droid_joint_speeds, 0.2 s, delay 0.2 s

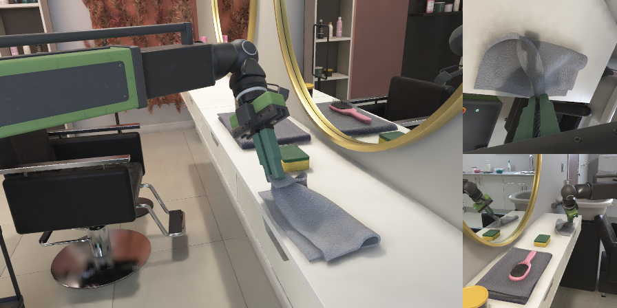R joints -29 130 -38 -105 168, 633 150 73, 6 -65 -76, 56 -61 56, 5. Torso joints 667. Camera 429 -452 358, 19 91 -36, 97 -22 -5

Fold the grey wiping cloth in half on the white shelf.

[0.06, -0.017, 0.21, 0.10, -0.02, 0.79, -0.007]
